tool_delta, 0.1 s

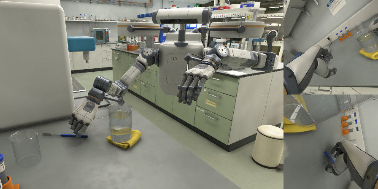R -240 393 666, -45 89 3, -6 0 -100, 13, tips 18 27 106, 17 67 108, 6 44 74, -10 40 66, -22 39 60. L 149 218 596, -27 91 -30, 62 40 67, 36, tips 15 -21 124, 21 -72 125, 4 -73 125, -12 -73 122, -28 -75 110. Camera 402, 0 32 95, 100 -1 0

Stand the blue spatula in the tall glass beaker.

R501500503500499500501t500500500i500500500m500500500r500500500l500500500 L500500500t500500500i500500500m500501500r500500500l500500500
